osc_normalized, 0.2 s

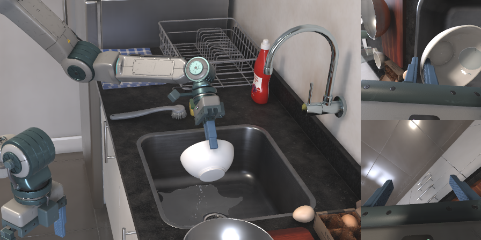R 725 -239 1085, 0 0 -100, 0 100 0, 110. L 766 367 1010, 51 -51 -70, -49 49 -72, 11. Camera 1368 -842 1847, -44 75 -49, 85 52 4

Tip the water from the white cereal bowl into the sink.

[0.000, 0.000, 0.000, 0.000, 0.000, 0.000, -1.00, 0.000, 0.000, 0.000, 0.000, 0.000, 0.000, 1.00]
